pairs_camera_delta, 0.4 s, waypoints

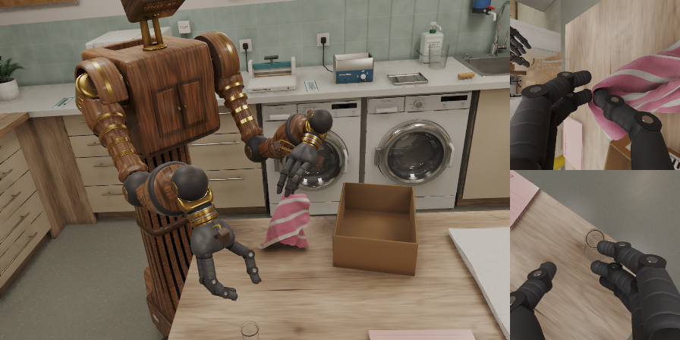R -46 243 865, 38 93 0, -81 33 -48, 41, tips 0 -56 145, 23 12 147, 0 3 143, -23 11 147. L 94 63 1177, -41 88 -25, 17 34 93, 0, tips 0 8 144, 23 -13 147, 0 -9 146, -23 -103 128. Camera 827, -9 -88 -47

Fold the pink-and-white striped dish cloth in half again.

R: position x=+0 y=+0 z=+0 rotation rx=+0.1 ry=-0.1 rz=-0.1 grip=-1 thumb thumb_x=+0 thumb_y=+0 thumb_z=+0 index index_x=+0 index_y=-1 index_z=+0 middle middle_x=+0 middle_y=+0 middle_z=+0 ring ring_x=+0 ring_y=-1 ring_z=+0 | L: position x=-6 y=-55 z=-34 rotation rx=-0.2 ry=+0.0 rz=+0.2 thumb thumb_x=+0 thumb_y=-4 thumb_z=-2 index index_x=+0 index_y=+0 index_z=+0 middle middle_x=+0 middle_y=+7 middle_z=-3 ring ring_x=+0 ring_y=+1 ring_z=+1
